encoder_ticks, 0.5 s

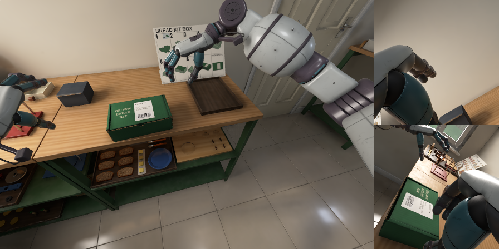R joints 101 47 -55 96 113 -71 -42, 736 -115 1043, 2 27 -96, 7 96 27, 52, tips 21 22 153, 30 94 154, 6 95 155. L joints 28 56 5 136 8 -42 50, 689 345 1035, 79 -5 -62, -61 4 -79, 119, tips 21 14 152, 30 -129 154, 5 -130 155. Torso joints 375. Base. Camera 232 -18 1325, 67 -16 -73, -23 -97 0
3201,2585,1423,3145,3331,1240,1567,52,21,22,153,30,94,154,6,95,155,2372,2685,2105,3598,2141,1568,2617,119,21,14,152,30,-129,154,5,-130,155,375,0,0,2048

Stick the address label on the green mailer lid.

3189,2609,1444,3128,3357,1239,1543,67,22,13,153,30,103,155,6,104,155,2371,2684,2104,3597,2139,1569,2616,119,22,14,152,30,-129,154,6,-130,155,376,0,0,2048
